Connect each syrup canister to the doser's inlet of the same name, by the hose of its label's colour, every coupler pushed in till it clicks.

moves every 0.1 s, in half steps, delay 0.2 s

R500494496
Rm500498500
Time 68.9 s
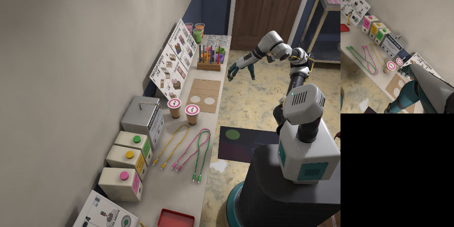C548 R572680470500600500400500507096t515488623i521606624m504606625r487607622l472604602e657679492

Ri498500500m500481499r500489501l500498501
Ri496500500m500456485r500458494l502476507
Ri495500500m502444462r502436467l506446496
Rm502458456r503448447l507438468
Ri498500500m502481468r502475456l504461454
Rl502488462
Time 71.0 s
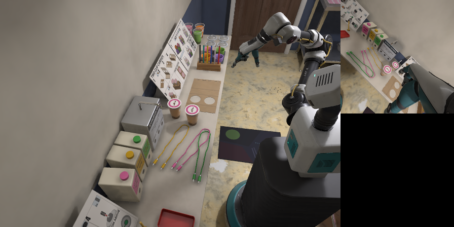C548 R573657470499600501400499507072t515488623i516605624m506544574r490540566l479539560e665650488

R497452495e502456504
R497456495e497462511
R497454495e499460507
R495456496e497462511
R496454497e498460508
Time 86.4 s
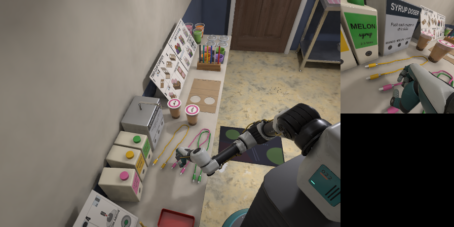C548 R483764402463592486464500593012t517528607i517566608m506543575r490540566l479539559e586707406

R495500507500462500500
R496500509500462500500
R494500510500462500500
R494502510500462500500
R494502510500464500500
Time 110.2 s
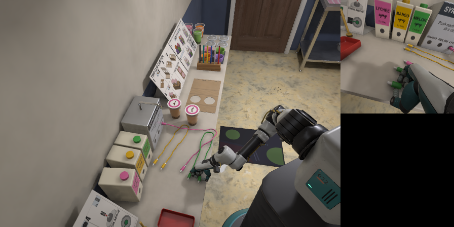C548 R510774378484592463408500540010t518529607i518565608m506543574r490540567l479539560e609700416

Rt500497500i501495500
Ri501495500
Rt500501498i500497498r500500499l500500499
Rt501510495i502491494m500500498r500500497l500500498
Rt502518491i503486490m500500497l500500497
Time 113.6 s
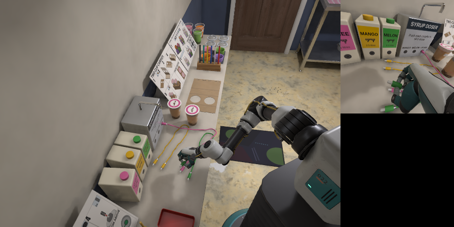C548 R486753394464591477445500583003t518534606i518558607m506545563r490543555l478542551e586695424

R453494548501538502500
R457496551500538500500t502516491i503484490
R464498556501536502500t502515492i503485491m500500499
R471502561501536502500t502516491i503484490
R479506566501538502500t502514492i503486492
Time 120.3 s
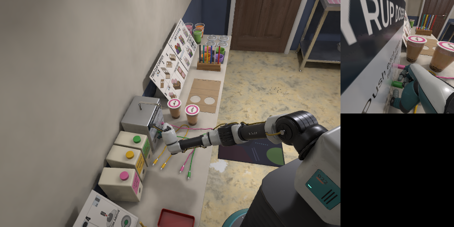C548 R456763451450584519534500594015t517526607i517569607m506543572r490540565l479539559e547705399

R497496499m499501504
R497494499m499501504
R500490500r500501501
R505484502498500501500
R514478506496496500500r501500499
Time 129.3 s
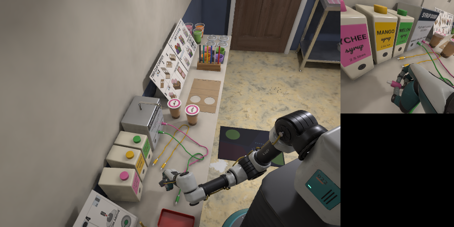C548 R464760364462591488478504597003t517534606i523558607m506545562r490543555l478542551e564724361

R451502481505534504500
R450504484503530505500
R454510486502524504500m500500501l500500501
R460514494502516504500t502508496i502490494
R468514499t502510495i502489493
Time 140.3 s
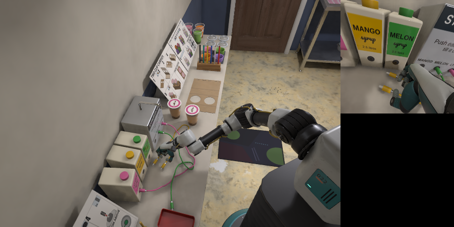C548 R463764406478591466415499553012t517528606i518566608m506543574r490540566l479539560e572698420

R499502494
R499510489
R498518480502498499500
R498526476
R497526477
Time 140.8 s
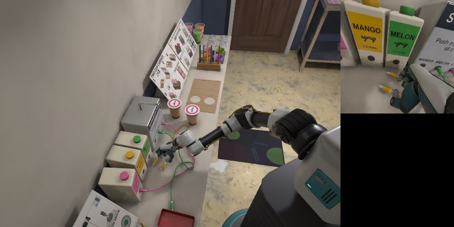C548 R462767404478591466415499552012t517528606i518566608m506543574r490540566l479539560e572701417

R495524482499500498500
R496518488
R498512492
hold
R501498497
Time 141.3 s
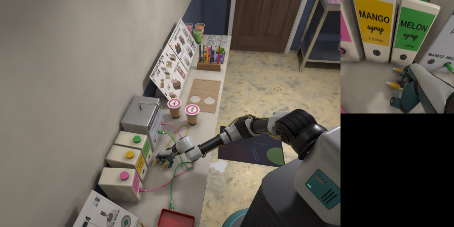C548 R461773400479591465415500552012t517528606i518566608m506543574r490540566l479539560e570708410

Rt500501500i500499500
Rt500505500i500495500
hold
Ri500495500
Rt500502500i501495500
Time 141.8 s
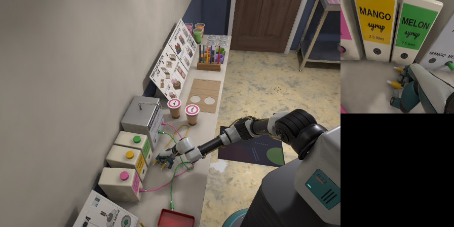C548 R461774400479591465415500552008t517531606i518563608m506543574r490540566l479539560e570708409

Rt500497500i500497500
Rt501505497i502493496m500500499r500500499l500500499
Rt502513493i503488492m500500497r500500497l500500497
Rt502519489i503484489l501500497
Ri502485491m500500497r500500497
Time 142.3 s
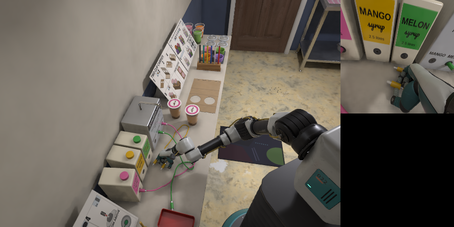C548 R461774400479591465415500552004t518532606i519558607m506543574r490540566l479539559e570708409

Rt502518490i501483490m500500497r500500497l501501497
R499492498m500500497
R499486498m500500497r500500497
R502470499m500500497r500500497l500500498
R502454499
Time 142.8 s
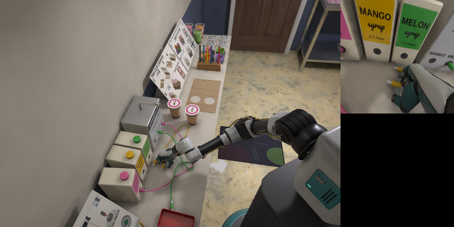C548 R461773400479591465415500552002t517535605i519559607m506543569r490540561l479540555e570707410

R501450497m500500497r500501497l500500498
R500458496
R501474497
R499488498m500501498r499501499l500501499
hold
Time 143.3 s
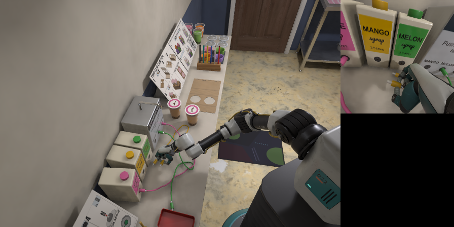C548 R461763400479591465415500552002t517535605i519559607m506543565r491541557l479540552e570701417

R501496497
Rm500501499r500502499l500501499
hold
R502496499500502500500
R501496502501508502500
R502496504501518502500
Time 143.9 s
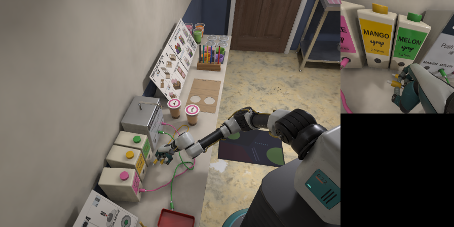C548 R461763400479591465415500553003t517535605i519559607m506545562r490543556l478542551e570700417

R503494505500526500500
R506492506500532500500
R504492507501534502500
R504492507499536503500
R504492507499536503500
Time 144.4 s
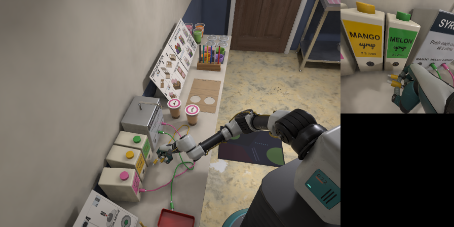C548 R462762402470591472430499572003t517535605i519559607m506545562r490543556l478542551e572704414

R504494507500536500500
R502494508500536500500
R503494510501536502500t504517491
R505494513501536502500
R502494517500536500500
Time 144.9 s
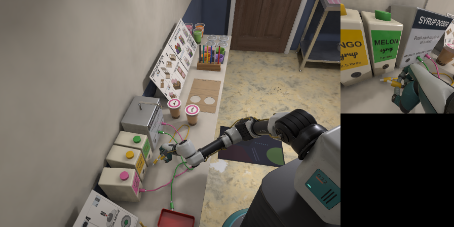C548 R462761406461590483458499591003t517535605i519559607m506545562r490543556l478542551e571710407

R502494521500536500500
R503496526501536502500
R504496528501536502500
R503496526498536501500
R503494526500534500500
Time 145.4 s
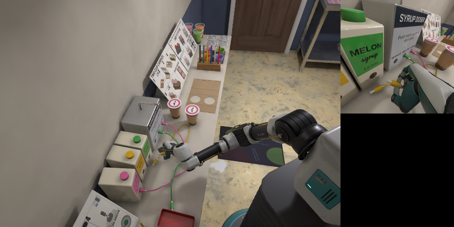C548 R463760413456590498494499600003t518535605i519559607m506545562r490543556l478542551e566712401

R504496532501534502500
R502498538501534502500
R497504549500532500500
R491512559500526500500
R486516555501518502500
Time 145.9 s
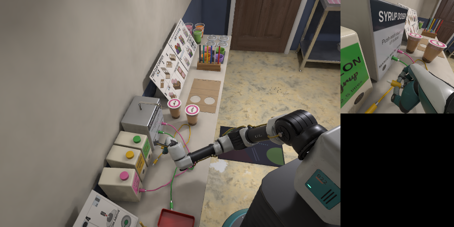C548 R463761423457589510522500598003t519535605i519559607m506545562r490543556l478542551e559712398

R483516541501512502500
R483510523
R489502508
R496498500
hold
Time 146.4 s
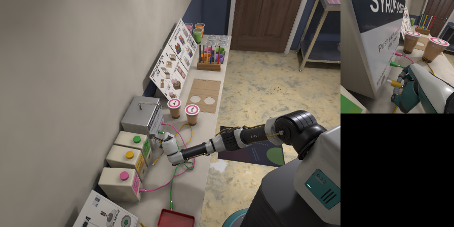C548 R459765433457589514532500595003t519535605i519559607m506545562r490543556l478542551e551710395

hold
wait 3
R497496499500498500500
R496494500500494500500
R494494501500492500500
R492494502500494500500
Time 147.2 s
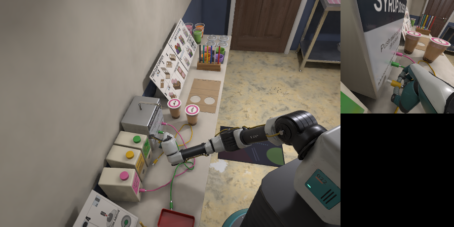C548 R458765433457589514530500595003t519535605i519559607m506545562r490543556l478542551e551710395

R492496502
R493496499
R495496498
R493492499501502502500
R493490499
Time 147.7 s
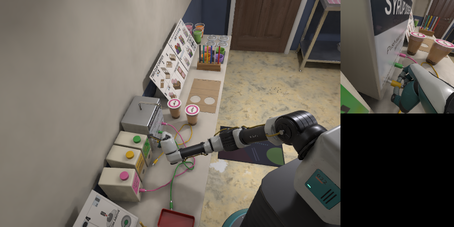C548 R456765434457589512527500596003t519535605i519559607m506545562r490543556l478542551e549709394

R493492499500502504500
R495492498
hold
hold
R496492500
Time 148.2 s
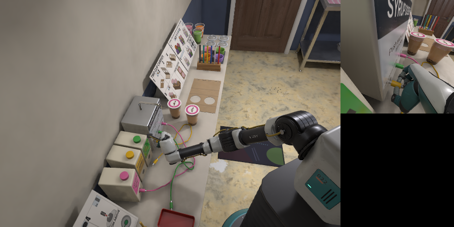C548 R455764434455588513529500596003t518535605i519559607m506545562r490543556l478542551e548709393

R493492499501502502500
R490492499502504504500
R487492500503502505500
R485492501503502505500
R482492501
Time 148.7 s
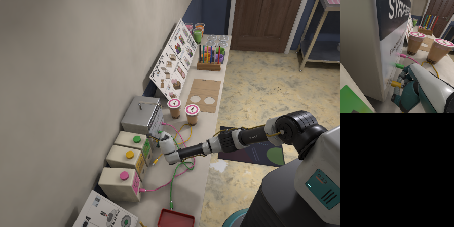C548 R454764434454588515531500595003t517535605i518559607m506545562r490543556l478542551e547709392

R479492500500502504500
R481492499501502506500
R481492499503502505500
R479492500502502504500
R479492500t504518490i504481489
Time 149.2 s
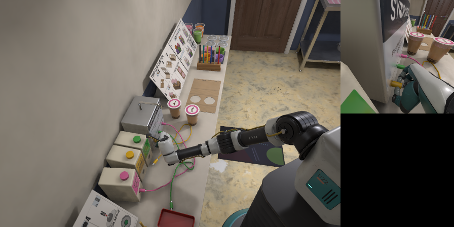C548 R453764435452586517533500594003t516535605i518559607m506545562r490543556l478542551e545709390

R479492500
hold
hold
R486492499
R489492497t505517491
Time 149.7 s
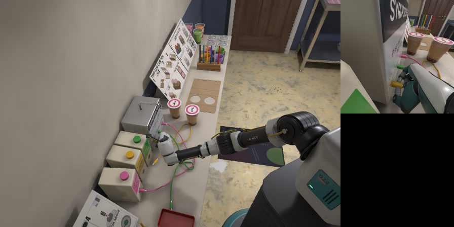C548 R452764435451586518534500594002t515535605i518559607m506545562r490543556l478542551e544708389

R489492497t504512494i502487493m500499503r500499502l500499501
R489492497t503501500i500499498m500498507r500499504l501499503
Rt502493502i499508500m500500508r500496507l501498507
Rt502492502i499508500m500500509r500498508l500498505
Rt502491502i499508500m500500506r500499507l500499503
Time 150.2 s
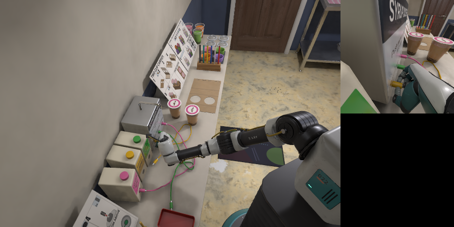C548 R451763435451585518533500594004t516534605i518562607m506544568r490541559l479540554e545708390

Rt501496500i500503500m500499505r500501506l500500502
Rm500500504r500500505
Rm500500504
R499498498i500499501l500500502
R501496497m499501504
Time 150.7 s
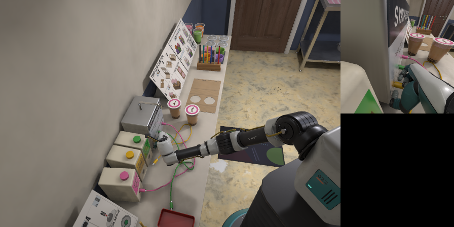C548 R451762435451585518533500594015t518526606i517568607m507543572r490540568l478539558e544708390

R504492498r499500499
R508486498500498500500m499501503r500500497
R519476497500494500500r500500498
R528466494500490500500t499494500i499506499m500500499r500500498
R534466486499482498500m501500498
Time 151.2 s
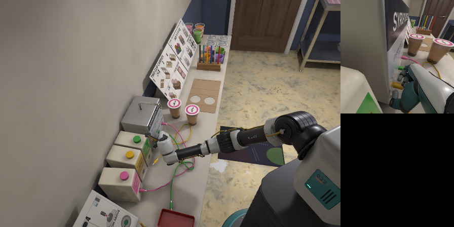C548 R452760434450585517532500595015t518526606i517568608m506544577r490540567l478539560e548709393

R532470478498472496500
R522478472497466495500t498491503i498508503
R510484467499464494500t499494501i499506501
R504488461499462494500t498491509i499510512
R501490459498462496500i499505505
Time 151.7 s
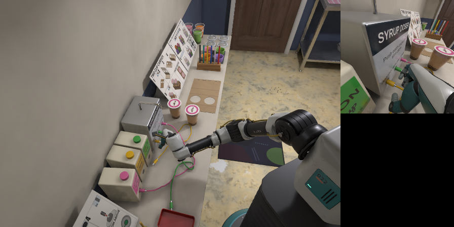C548 R458754427451587501503500600032t516515608i516579609m507544575r490540566l478539560e561706407

R499490460498464496500t500491512i500511513
R500488462497464495500t500493508i500504506
R500488462497462495500t500486507i500514507
R500488462500462496500t500495504i500502503
R499488460500464496500t502488502i500511501
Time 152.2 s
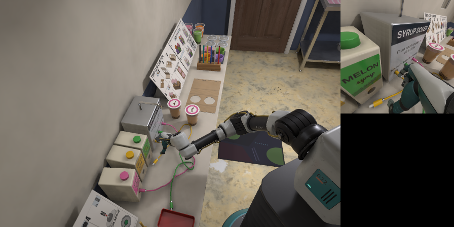C548 R458752417457589485472502596050t515503622i515591624m507544575r490540566l478539560e566701415

R497490461497464495500t502490500i501509499
R499498460497462495500t500491499
R498504458497462495500t499495499
R499518460498464496500
R498526462498468496500
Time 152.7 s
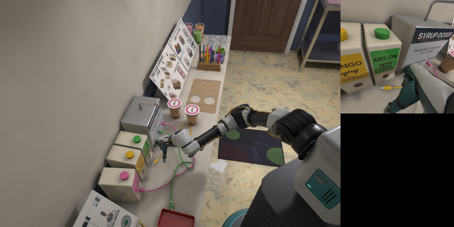C548 R458751406469591471441506581071t516489623i515605624m507544575r490540566l478539560e566697419

R499526469498476496500
R498514479499484498500
R500506491
R500500496500498500500
hold
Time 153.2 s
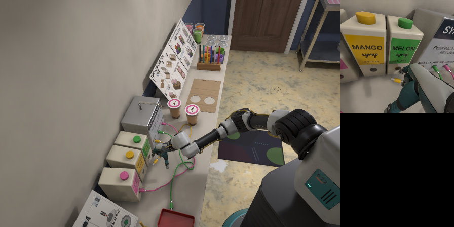C548 R457757400477591465427508568072t516488623i515605624m507544575r490540566l478539560e566701416

hold
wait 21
R498506501
R497516504502500499500
R499524507
R502530508501502497500
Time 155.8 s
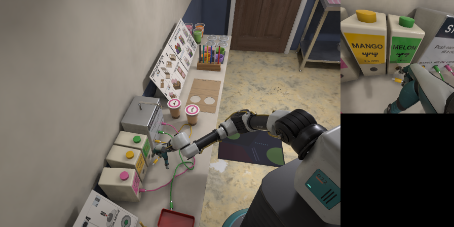C548 R457759400478591465427508568072t516488623i515605624m507544575r490540566l478539560e566702414

R500528504
R500522500
R502516499
R502512499
R500508500
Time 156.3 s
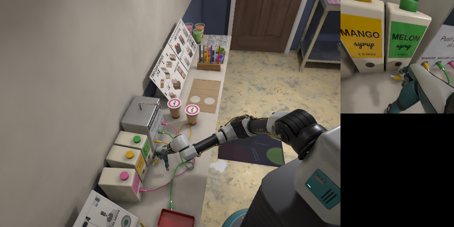C548 R457766401479591465427509568072t516488623i515605624m507544575r490540566l478539560e566706410

R502506499
R508502493
R514498488
R521496484
R525496482
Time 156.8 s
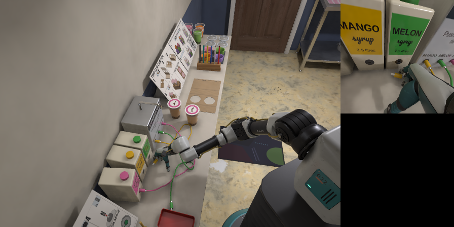C548 R458768401478591465427509568072t516488623i515605624m507544575r490540566l478539560e567707409

R521498484
R516496487
R508490493
R499482498t499511501i499495501
R496476502t499516501i499489501
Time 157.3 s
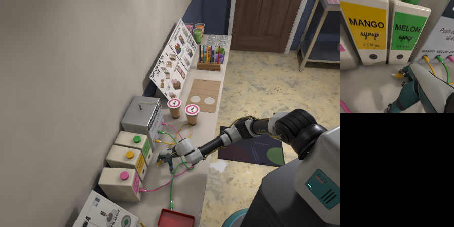C548 R463768397478591465427509568072t516488623i515605624m507544575r490540566l478539560e571707410

R496472502t500514500i500488501
R497470499t500511494i500487495
R497476499i500488488
R497486506501496502500t501510487i501487483
R494498514502492504500t501511486i501490487
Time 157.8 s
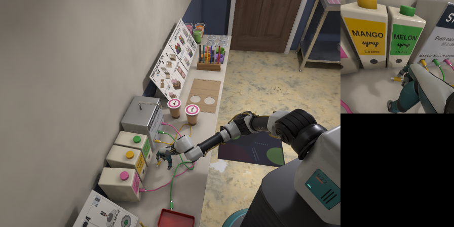C548 R462762398478591465427509568043t515507620i515585620m507544575r490540566l478539560e569703414

R493506524503486505500t501511489i502490493
R490510533505480504500t501511495i502490499
R490512540506478506500t500506499i500495500
R489510538504478507500t501508499i500495500
R492508527503484505500t500499499i500498499m500500499
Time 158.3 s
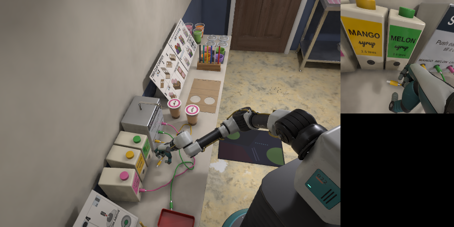C548 R459764407480591465417503556019t517523607i517569608m507544575r490540566l478539560e568699418

R493502517505490504500t500503498i501492497m500500497r500501498l501500498
R498498508504494503500t500501500i500498500m499500500r500501500l501500500
R501498502m500500501
Ri500500501r500500501
Rt500507498i501492497m500500498r500500498l500500498
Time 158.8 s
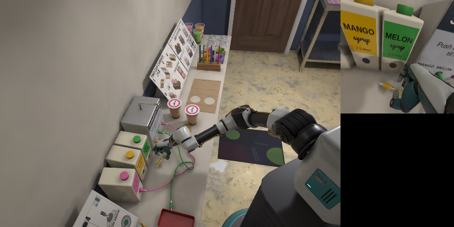C548 R458765410480592465413500549013t517527606i517566607m506544574r490541566l479539559e567698419

R501498497t500501500i500500501m499500500r500499500l500499500
R498504492
R493510488500498500500i499505502m500500501r500500501l500500501
R490518481500496500500
R485524476500496500500
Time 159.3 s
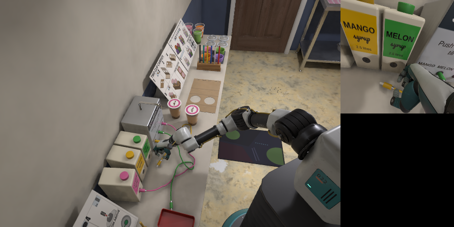C548 R457767409480592465413500549011t517528606i518565608m506544574r490540566l479539559e567700417

R489522479
R494518485500498500500
R498514492
R500508496
R501502497
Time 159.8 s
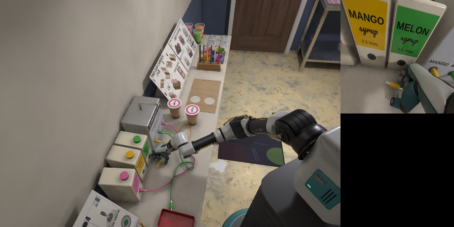C548 R455773405482592464411500546012t517528606i517566608m506544574r490540566l479539559e564706409

R501498497
hold
Rt501505501i501495500
hold
Rt500504500i500495500
Rt500502500i501495500
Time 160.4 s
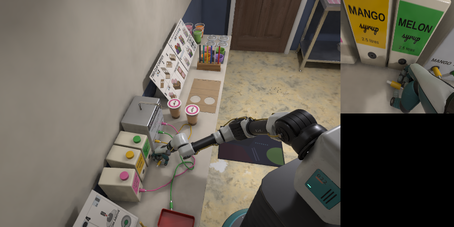C548 R455774405481592464411500546009t517530607i518564608m506544574r490540566l479539559e563707408

Rt500497499i500499499
Rt500504497i501493496m500500499r500500499l500500499
Rt501513493i502487492m500500497r500500497l501500497
Rt502519490i503484490
Rt502517491m500500497r500500497
